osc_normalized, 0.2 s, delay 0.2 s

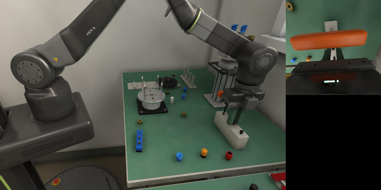R 606 -361 889, 0 0 -100, 93 -35 -1, 16. Base. Camera 119 -612 1259, 40 76 -51, 88 -47 -1

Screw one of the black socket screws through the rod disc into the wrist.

[0.001, 0.001, 0.019, 0.000, 0.000, 0.000, 1.00, 0.000, 0.000, 0.000]
